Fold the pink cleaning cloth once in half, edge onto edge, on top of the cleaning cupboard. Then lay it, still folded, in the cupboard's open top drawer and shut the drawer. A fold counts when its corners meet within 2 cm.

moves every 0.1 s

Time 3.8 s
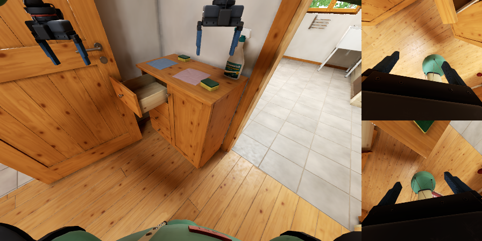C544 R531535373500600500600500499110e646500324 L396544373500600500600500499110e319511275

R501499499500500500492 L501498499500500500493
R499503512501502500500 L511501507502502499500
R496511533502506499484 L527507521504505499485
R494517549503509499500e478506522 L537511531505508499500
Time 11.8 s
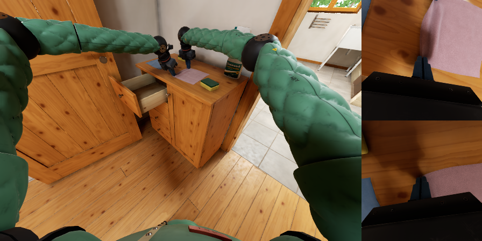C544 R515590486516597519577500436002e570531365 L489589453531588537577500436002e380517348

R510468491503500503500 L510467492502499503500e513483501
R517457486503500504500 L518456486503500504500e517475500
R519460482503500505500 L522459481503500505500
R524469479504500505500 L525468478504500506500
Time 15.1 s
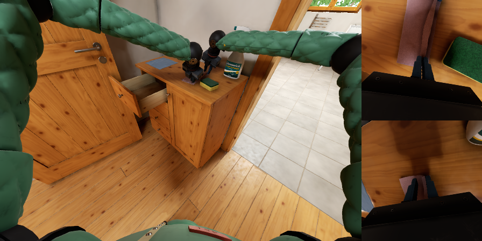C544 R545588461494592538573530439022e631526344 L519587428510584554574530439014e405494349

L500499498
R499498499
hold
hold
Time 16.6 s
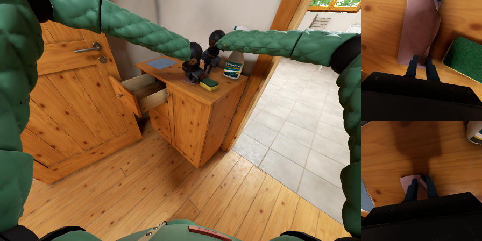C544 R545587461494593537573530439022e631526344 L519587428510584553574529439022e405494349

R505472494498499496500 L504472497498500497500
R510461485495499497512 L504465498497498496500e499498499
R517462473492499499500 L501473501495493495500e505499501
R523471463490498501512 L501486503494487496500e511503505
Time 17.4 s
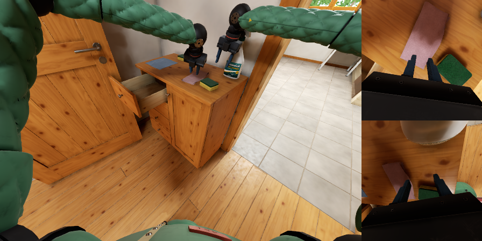C544 R562566434490599514577517439069e647519330 L520575430505590544592513462029e408491348

R524482451488496503500e523501479 L497497502494483497500
R523482450489494501513e520499480 L498498503495483496503
R522482449489493500500e519500480 L499498503495483496500
R521483449489492499513e518502481 L498498503495484497500
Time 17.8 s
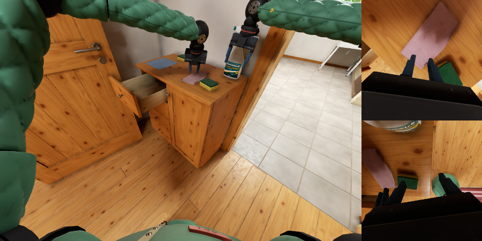C544 R572559414488599498582509444094e658518319 L520575432500593537599506486032e412492350

R521482448490492498500e517501481 L499498503494484497500
R520483447490492498513e516502481 L498498504494483497503
R520483447489492498500e516502480 L498499504494483497500
R515487458491493499500e511503486 L498499503495483497500
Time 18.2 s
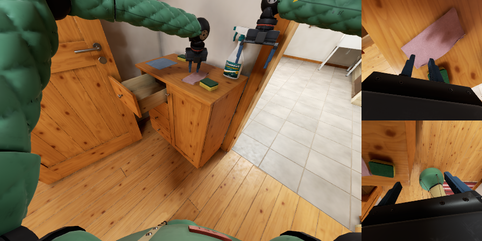C544 R581552392491598483588500453110e666518308 L519575434496596528599502510035e416493352

R507493479 L499498503495484496500
L498499504495484496503e514510507
L498499505494483497500
R498499499 L499498504494483497500
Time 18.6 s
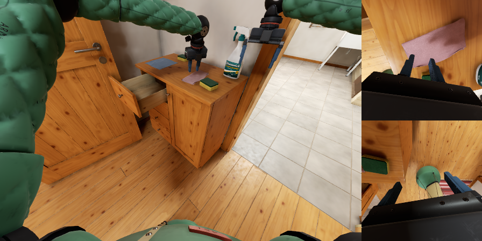C544 R582551390492598480589499455110e668518306 L519575436495598519594499534038e419494353

L500498502495484497500
L499497503495484496503
L499497503494483496500
R499498499 L499499503494483497500e514511507
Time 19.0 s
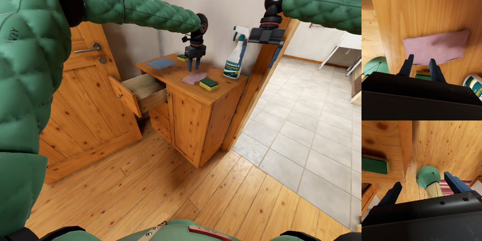C544 R581551390492598480589499455110e668518306 L519575437496599509583498556041e421497355

L500499503495483497500
L500497504495484497503
L499498504494483496500
L499498502496487497500
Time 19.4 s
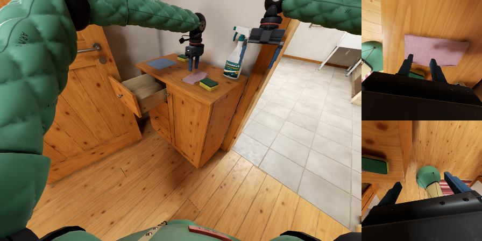C544 R582552390492598480589499455110e668518306 L519575439500600501567500574044e423499356

L499499500498494499500
L500498499
hold
hold
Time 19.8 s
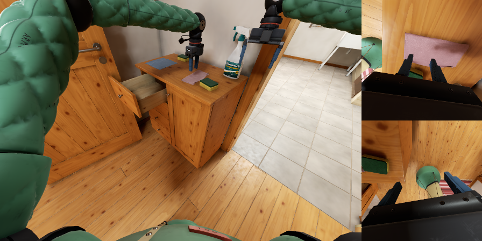C544 R582552389492598480589499455110e668518306 L519575439500600500565500576044e424500356

L495513494500498500500e502509504
L492526490500497499500e497512505
L491532489501497499500
L493528491501498500500
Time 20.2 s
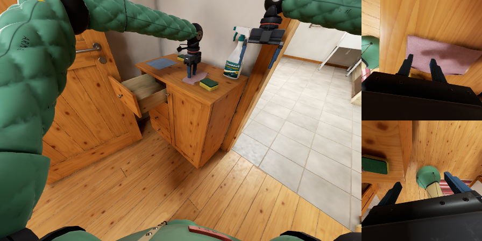C544 R582552389492598480589498455110e668518306 L517586436500600501562499578044e421501356

L496521494
L498513497500499500500
L499506498
hold
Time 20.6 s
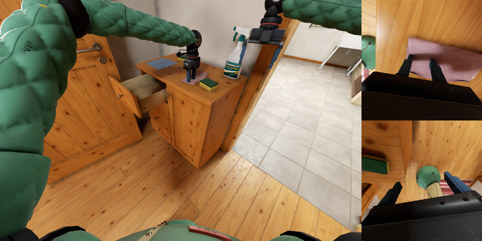C544 R582552389492598480589499455110e668518306 L516590435500600500561500579044e419504357

L499502499
hold
L499502499500500500490
L499501499500500500490
L499501499500500499490
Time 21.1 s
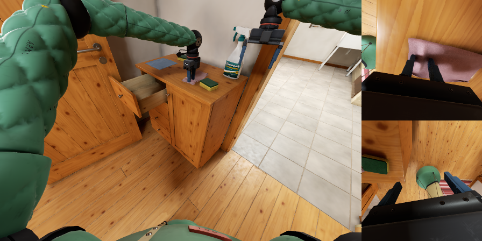C544 R582552390492598480589499455110e668518306 L516590435500600500561500579034e420504358

L499501499500500499490
L499501499501501500490
L500501499501501500490
L500501499500500500490
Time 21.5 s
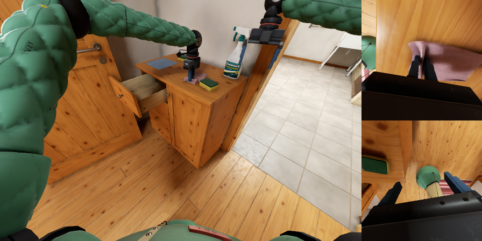C544 R582552390492598480589499455110e668518306 L516590435500600500562500579011e419504358

L499502499500500499493
L499501499500500499494
hold
hold
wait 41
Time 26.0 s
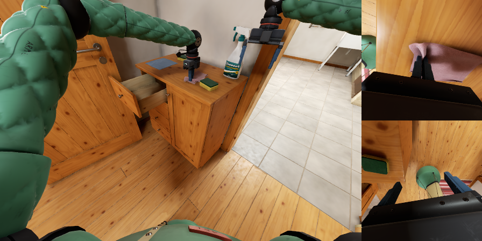C544 R582552390492598480589499455110e668518306 L516590435501600500561500579004e419505358

L501482501
L503464503
L503454503e512489497
L501453500e512486496
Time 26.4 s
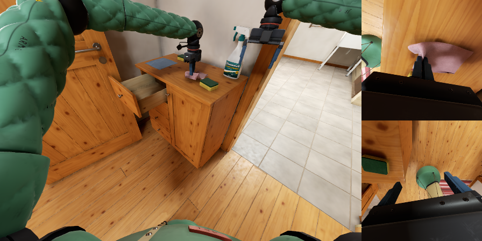C544 R582552389492598480589498455110e668518306 L517579436501600500561500579003e420500356

L497448496e506485494
L491447492e500485493
L483449490e493485491
L477455490500502500500e489487491
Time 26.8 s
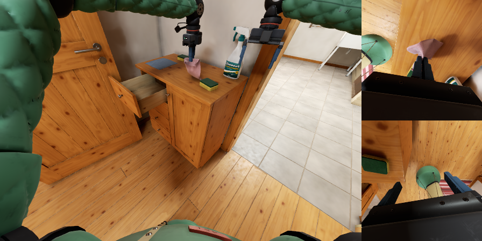C544 R581552389492598480589499455110e668518306 L514558434501600500561499579003e417491351

L476468493500508500500
L479483497500514500500
L479494500500517501500
L477497501500518501500
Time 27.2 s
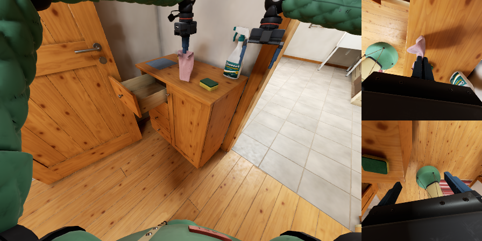C544 R582552390492598480589499455110e668518306 L506550433501600500572499570003e409489348

L475499501500519500500
L473500502500518500500e487512503
L473501503500518500500e488511502
L474500502500518500500
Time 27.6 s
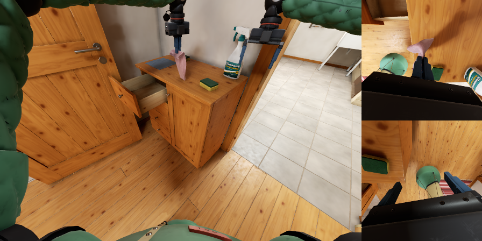C544 R582552390492598480589499455110e668518306 L495550434500600500589500545003e401491347

L474501502500518500500
L473501503500518500500
L473501503500518500500
L473501502500518500500e489512502
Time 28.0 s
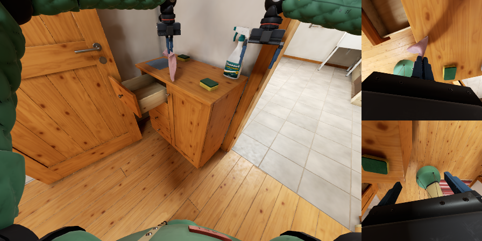C544 R582552390492598480589499455110e668518306 L484551436501600500598499520003e393495346

L473501502500518500500e490510501
L473500502500518501500
L474501503500518501500
L474501503500518500500
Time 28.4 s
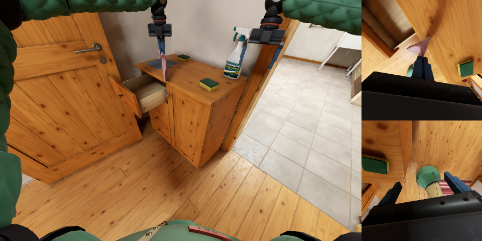C544 R582552390492598480589499455110e669518306 L473552437500600500600500494003e386498344

L473501503500518500500
L473501502500518500500e490511500
L473501502500518500500e491510500
L474501502500518500500e491511500
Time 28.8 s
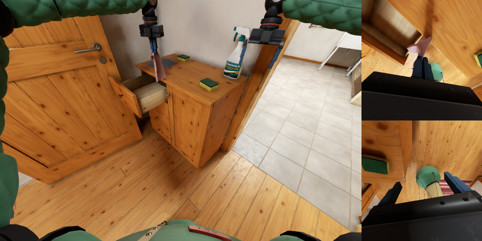C544 R582552390492598480589499455110e669518306 L462553438500600500594500467003e379502342

L475502502500518500500e492513501
L475503503500518500500e492514501
L478505502500518500500e494513502
L480507501501517500500e495512503
